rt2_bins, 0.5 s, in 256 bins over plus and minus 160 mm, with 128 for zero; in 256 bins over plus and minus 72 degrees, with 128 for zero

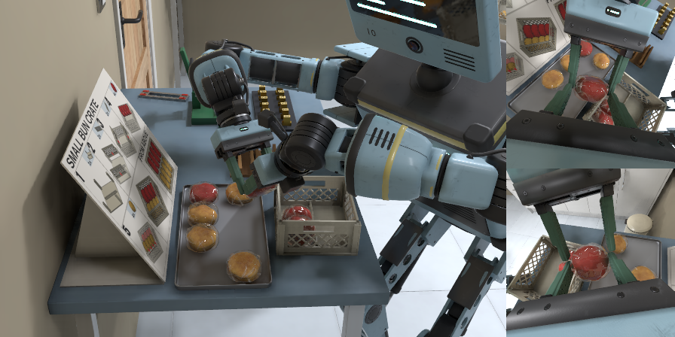R 507 -120 133, 15 73 -67, 98 -20 0, 64. L 513 -95 147, -13 -66 -74, -98 20 0, 67. Base. Camera 1172 625 756, -57 -65 -51, -76 65 1

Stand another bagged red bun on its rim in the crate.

0 128 128 128 128 128 128 113 128 128 128 128 128 128 121 128 128 128
